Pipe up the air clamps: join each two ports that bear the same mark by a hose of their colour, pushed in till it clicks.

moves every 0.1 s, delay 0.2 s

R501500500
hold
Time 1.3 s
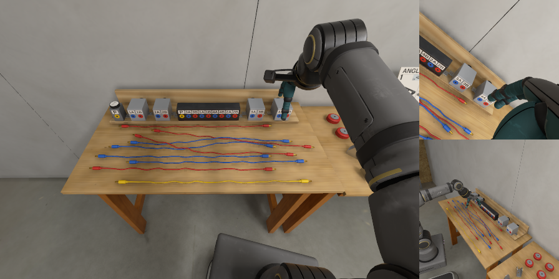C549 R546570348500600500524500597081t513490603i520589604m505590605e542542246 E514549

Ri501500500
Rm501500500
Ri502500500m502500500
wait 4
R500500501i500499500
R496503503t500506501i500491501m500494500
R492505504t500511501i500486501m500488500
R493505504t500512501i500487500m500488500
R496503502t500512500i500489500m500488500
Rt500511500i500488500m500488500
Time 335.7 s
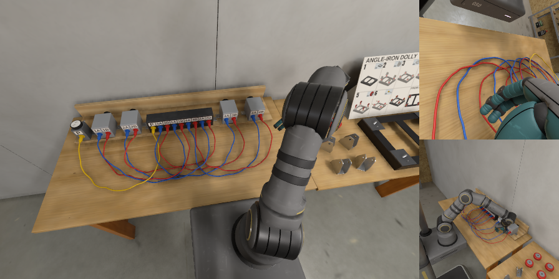C555 R569631366501594533416519449036t512515604i520563605m505563605e543554309 E491555

done
